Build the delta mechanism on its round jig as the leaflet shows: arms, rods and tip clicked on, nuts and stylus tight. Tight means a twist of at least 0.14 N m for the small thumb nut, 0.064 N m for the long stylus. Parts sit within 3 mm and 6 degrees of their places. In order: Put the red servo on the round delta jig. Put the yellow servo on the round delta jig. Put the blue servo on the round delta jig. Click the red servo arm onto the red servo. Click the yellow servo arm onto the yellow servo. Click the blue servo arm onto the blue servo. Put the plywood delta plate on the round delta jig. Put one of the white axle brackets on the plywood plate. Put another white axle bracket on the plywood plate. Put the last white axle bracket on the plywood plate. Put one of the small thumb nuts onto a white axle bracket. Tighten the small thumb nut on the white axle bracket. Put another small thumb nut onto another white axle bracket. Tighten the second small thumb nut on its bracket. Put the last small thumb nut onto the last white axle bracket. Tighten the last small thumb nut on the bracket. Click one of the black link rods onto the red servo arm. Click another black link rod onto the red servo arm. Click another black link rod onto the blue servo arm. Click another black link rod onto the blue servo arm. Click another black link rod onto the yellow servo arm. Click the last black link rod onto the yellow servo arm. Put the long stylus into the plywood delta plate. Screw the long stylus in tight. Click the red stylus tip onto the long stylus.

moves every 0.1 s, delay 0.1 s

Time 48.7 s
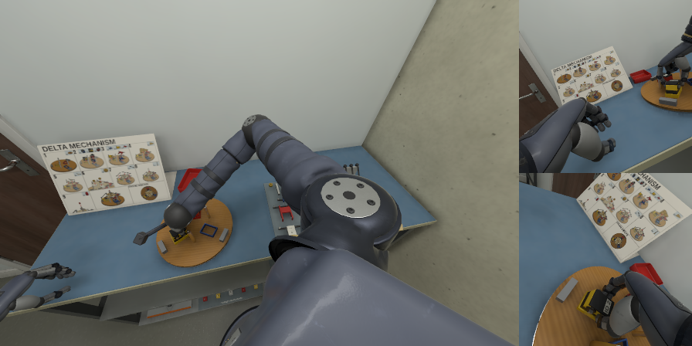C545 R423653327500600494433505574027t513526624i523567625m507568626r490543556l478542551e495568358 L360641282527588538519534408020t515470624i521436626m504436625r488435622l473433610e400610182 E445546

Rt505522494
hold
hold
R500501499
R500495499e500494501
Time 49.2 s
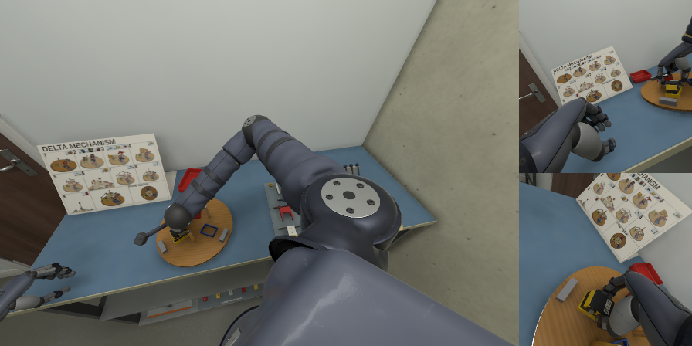C545 R423653327500600494433504574027t513526624i523567625m508568626r490543556l478542551e495568358 L360641282527588538519534408020t515470624i521436626m504436625r488435622l473433610e401610182 E445546

R500491499
R500489500
R501492500t503519495i499491498m499490496
Rt503515496i499493498m499492497
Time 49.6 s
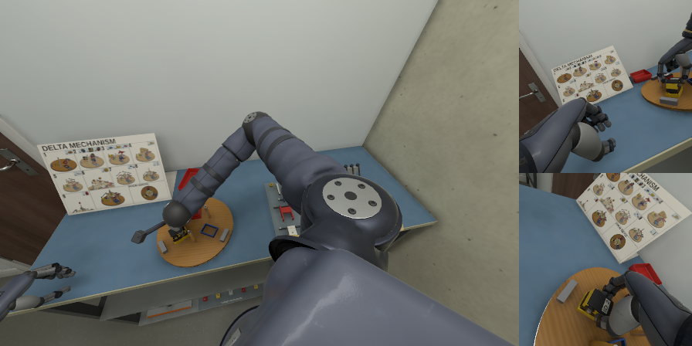C546 R423650326500600493433506574027t516526624i523568625m507567626r490543556l478542551e496566358 L361641282527588538519534408020t515470624i521436626m504436625r488435622l473433610e401610181 E445546

hold
R499500501t501516496
Rt500518495i500491498m499491497
Rt500520495i500490498
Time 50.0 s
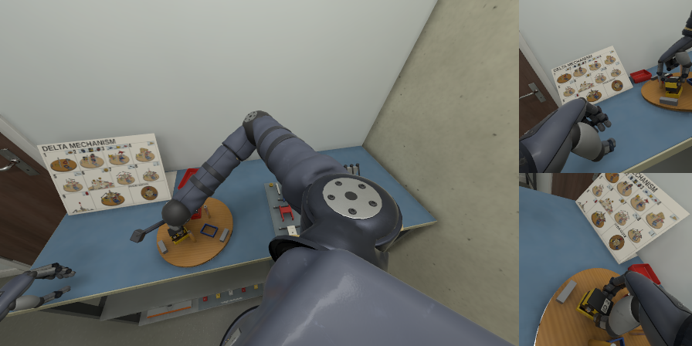C546 R423649326500600493434506575027t517525624i523568625m507567625r490543556l478542551e496565358 L361641282527588538519534408020t515470624i521436626m504436625r488435622l473433610e401610181 E445546

Rt500519495
R500500501501498498500t501521494m499490496
R499501500503495496500t501522493i499489497m499489495
R498501500503494495500t501519495i499491498m499490496
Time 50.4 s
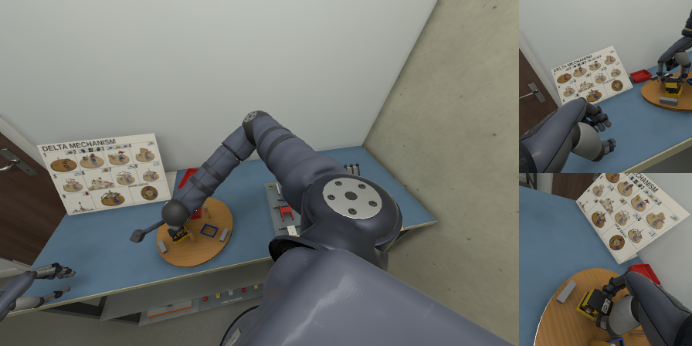C546 R423649326501600493433506574027t516526624i523568625m507567626r490543556l478542551e496565358 L361641282527588538519534408020t515470624i521436626m504436625r488435622l473433610e401610181 E445546

R498502500503495496500t501515496i499492498m499492497
R499508500502497498500
R500513499
R501512499t501516496
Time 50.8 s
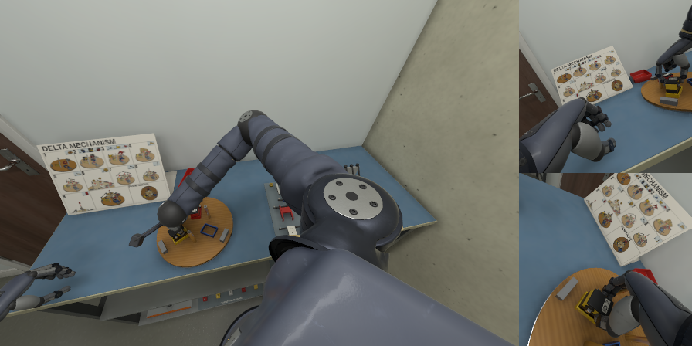C546 R423651327507600498428506569027t516525624i523568625m506567625r490543556l478542551e493565357 L361641282527588538519534408020t515470624i521436626m504436625r488435622l473433610e401610181 E445546

R500509501t500521495
R499504500t500522494i500491498m500492497
Rt500523493m500491496
hold
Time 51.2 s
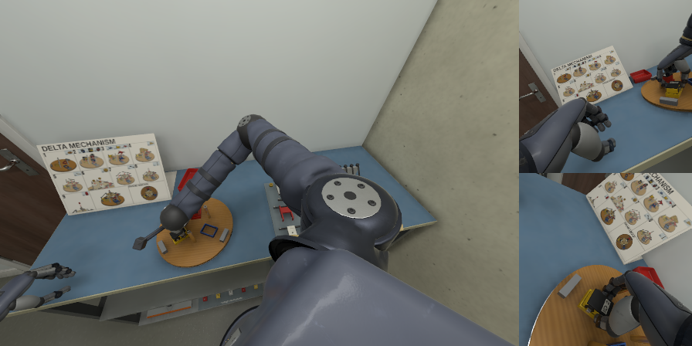C546 R423654326507600498428507569027t516525624i523567625m506566625r490543556l478542551e493567356 L361641282527588538519534408020t515470624i521436626m504436625r488435622l473433610e401610181 E445546

Ri499490497
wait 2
Rt500511498i500495499m500495499
Rt501500500i501500500m500500501
Rt500498500i500502500m500502500
Rt500498500i500503500m500503500
Rt500497500i500504500m500504499
